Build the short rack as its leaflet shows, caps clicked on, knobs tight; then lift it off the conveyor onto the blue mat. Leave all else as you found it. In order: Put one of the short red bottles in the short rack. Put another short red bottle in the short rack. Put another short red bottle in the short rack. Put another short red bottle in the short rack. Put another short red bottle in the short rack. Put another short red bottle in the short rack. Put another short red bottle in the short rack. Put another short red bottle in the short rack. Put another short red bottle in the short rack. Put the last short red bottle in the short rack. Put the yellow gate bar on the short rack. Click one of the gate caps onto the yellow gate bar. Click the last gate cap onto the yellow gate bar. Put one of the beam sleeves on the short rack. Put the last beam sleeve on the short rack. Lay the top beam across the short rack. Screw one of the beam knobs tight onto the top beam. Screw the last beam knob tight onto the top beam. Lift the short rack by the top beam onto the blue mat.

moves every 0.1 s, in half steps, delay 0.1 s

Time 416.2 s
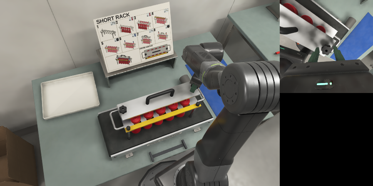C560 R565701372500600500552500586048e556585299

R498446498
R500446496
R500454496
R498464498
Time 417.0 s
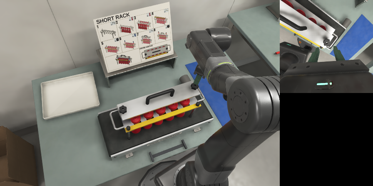C560 R565683371500600500552500586048e556583289

hold
hold
B497499500
B488495500
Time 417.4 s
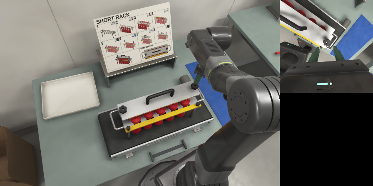C560 R565683372500600500552500586048e556583289

B475490500
B463486500
B453483501
B447480501
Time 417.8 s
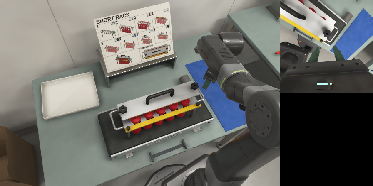C560 R575683363500600500552500586048e565583282

B444479500
B444479500
B447480500
B453482500
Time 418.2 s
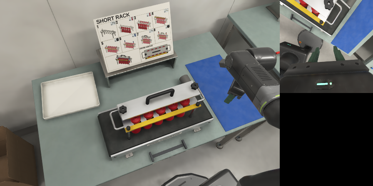C560 R595683347500600500552500586048e584583267

B462486500
B473490501
B487495501
hold
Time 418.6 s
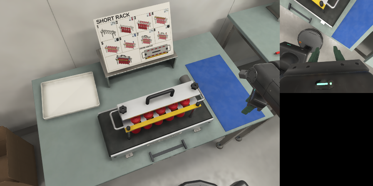C560 R608683336499600500552500586048e599583255

hold
hold
hold
hold
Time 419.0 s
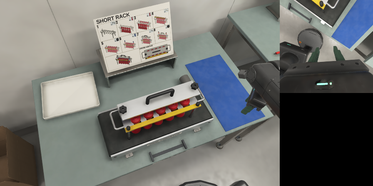C560 R607683337500600500552500586048e599583255

hold
hold
R496500500
R488504503504496502500
R473508511508490505500
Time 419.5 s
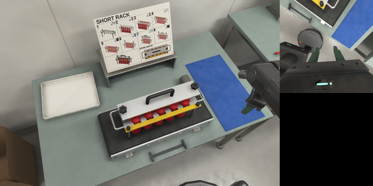C560 R607683337500600500551500586048e599583255

R454512517513484509500
R435518523519478514500
R417520527522474516500
R400520528526470517500
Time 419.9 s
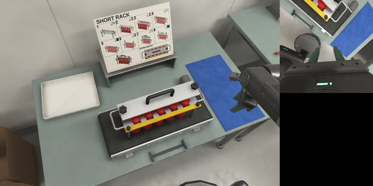C560 R595687341491599510539494592048e598583254

R388518528532466520500
R379516523538466520500
R373510519542466521500
R372502512544468521500
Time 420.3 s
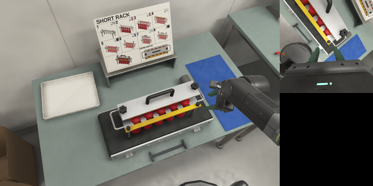C560 R570691347473591530518474595048e596583254

R377498505546472517500
R386494498547476515500
R399488489547480511500
R415484483548486507500
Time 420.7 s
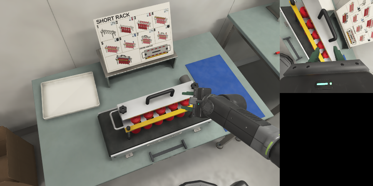C560 R545690348455573551504445583048e592583253

R432484477548492503500
R448484474544496499500
R463484472541500494500
R479484470537504492500
